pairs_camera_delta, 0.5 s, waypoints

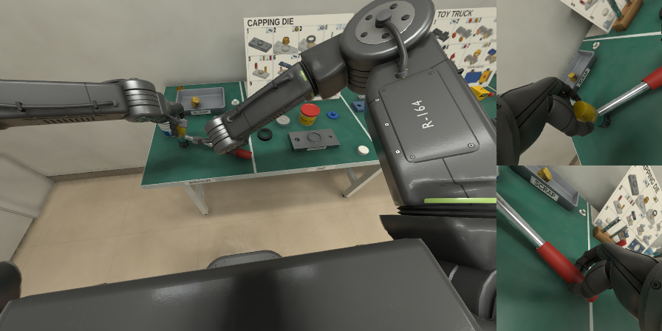R -45 -54 573, 0 54 84, 22 -82 53, 22, tips 12 21 104, 19 56 105, 5 55 105, -9 36 47, -18 35 42. L -221 -123 538, -16 48 86, -12 86 -50, 28, tips 13 -11 104, 13 -67 105, 6 -37 62, -8 -33 55, -18 -32 50. Base. Camera 479, 0 -55 -84

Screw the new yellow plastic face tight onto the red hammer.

R: position x=+1 y=+2 z=+3 rotation rx=-0.5 ry=-0.7 rz=-0.3 grip=-14 thumb thumb_x=+1 thumb_y=+18 thumb_z=-5 index index_x=-1 index_y=-10 index_z=-3 middle middle_x=+0 middle_y=-7 middle_z=-2 ring ring_x=+0 ring_y=+0 ring_z=+0 little little_x=+0 little_y=+0 little_z=+0 | L: position x=+0 y=-1 z=+1 rotation rx=+0.2 ry=-0.6 rz=-1.0 grip=-9 thumb thumb_x=+0 thumb_y=-6 thumb_z=+0 index index_x=+0 index_y=+7 index_z=+0 middle middle_x=+0 middle_y=+0 middle_z=-1 ring ring_x=+0 ring_y=+0 ring_z=-1 little little_x=+0 little_y=+0 little_z=-1 | base forward=+0 left=+0 turn_left=+0.0
